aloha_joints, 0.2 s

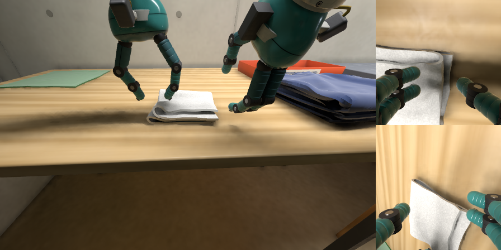R joints 99 62 -79 142 -139 83 93, 454 -86 77, 62 17 -77, -74 -20 -64, 65, tips 0 -42 146, 12 41 146, -12 41 147. L joints 94 49 -60 108 84 -93 -12, 462 68 63, 0 -8 -100, 0 100 -8, 41, tips 0 30 146, 12 -29 147, -12 -28 147. Torso joints 405. Base. Head 0 32. Camera 188 0 154, 85 0 -53, 0 -100 0
[1.635, 0.860, -1.041, 1.894, 1.474, -1.628, -0.208, 0.33, 0.000, 0.030, 0.146, 0.012, -0.029, 0.147, -0.012, -0.028, 0.147, 1.721, 1.074, -1.383, 2.473, -2.432, 1.453, 1.622, 0.52, 0.000, -0.042, 0.146, 0.012, 0.041, 0.146, -0.012, 0.041, 0.147, 0.405, 0.000, 0.000, 0.000, 0.001, 0.559]

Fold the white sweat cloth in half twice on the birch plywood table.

[1.610, 0.856, -1.056, 1.898, 1.443, -1.607, -0.214, 0.33, 0.000, 0.030, 0.146, 0.012, -0.028, 0.146, -0.012, -0.028, 0.146, 1.721, 1.077, -1.383, 2.475, -2.433, 1.452, 1.622, 0.52, 0.000, -0.042, 0.146, 0.012, 0.041, 0.146, -0.012, 0.040, 0.147, 0.405, 0.000, 0.000, 0.000, 0.001, 0.559]
